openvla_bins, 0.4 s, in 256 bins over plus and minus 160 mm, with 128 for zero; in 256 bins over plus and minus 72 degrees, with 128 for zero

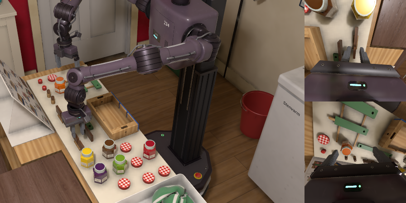R -404 -160 1915, 1 84 55, 84 29 -46, 110. L -312 132 1672, -7 77 64, -85 29 -44, 28. Base. Camera 1280, 7 -77 -64

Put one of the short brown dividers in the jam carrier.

128 128 128 128 128 128 255 125 150 146 128 128 128 65 128 128 128
